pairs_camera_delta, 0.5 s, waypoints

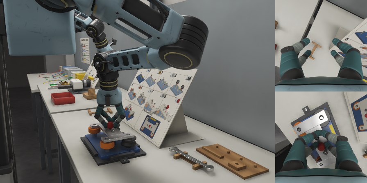R -94 106 863, 0 91 43, 100 0 -1, 0, tips 19 -6 130, 19 5 130, -19 15 130, -19 -15 130. L -125 -110 1229, 30 80 52, 77 12 -63, 56, tips 19 36 131, 19 -36 131, -19 -36 131, -19 36 131. Base. Camera 353, 0 -98 -19

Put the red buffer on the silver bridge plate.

R: position x=+0 y=+1 z=+0 rotation rx=+0.1 ry=+0.0 rz=+0.1 grip=+25 thumb thumb_x=+0 thumb_y=-15 thumb_z=+1 index index_x=+0 index_y=+16 index_z=+1 middle middle_x=+0 middle_y=+6 middle_z=+1 ring ring_x=+0 ring_y=-7 ring_z=+1 | L: position x=+0 y=+0 z=+0 thumb thumb_x=+0 thumb_y=+0 thumb_z=+0 index index_x=+0 index_y=+0 index_z=+0 middle middle_x=+0 middle_y=+0 middle_z=+0 ring ring_x=+0 ring_y=+0 ring_z=+0 | base forward=+0 left=+0 turn_left=+0.0
